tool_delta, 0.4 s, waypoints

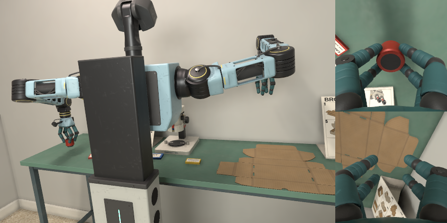R 445 162 1104, 0 100 0, 6 0 100, 40, tips 19 -28 131, 19 28 131, -19 28 131, -19 -28 131. L -589 389 1284, 0 100 0, -91 0 42, 24, tips 19 19 130, 19 -21 131, -19 -22 131, -19 21 131. Base. Camera 1262, -1 20 98, 100 7 0

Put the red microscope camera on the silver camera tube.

R499500500500500500501i500500500m500500500r500500500 L434421437500500442485t500487495i500522491m500522491r500478491 B500500500
